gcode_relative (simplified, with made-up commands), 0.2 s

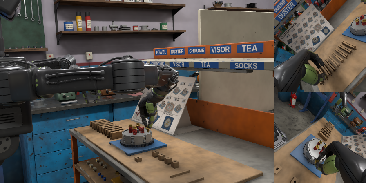R 526 -127 118, 0 0 -100, -12 99 0, 0, tips 15 35 124, 16 56 125, 6 45 65, -10 41 58, -22 40 53. L 449 283 171, -2 -1 -100, -97 25 2, 21, tips 15 -29 125, 24 -65 126, 6 -64 125, -10 -41 66, -21 -39 59. Base. Camera -30 -1052 398, 48 87 -14, 87 -49 -5

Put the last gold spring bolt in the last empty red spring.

T1 G91 G1 X3.9 Y29.6 Z10.2 A0.0 B0.2 C15.4 S0.2
T2 G91 G1 X-0.4 Y0.4 Z0.1
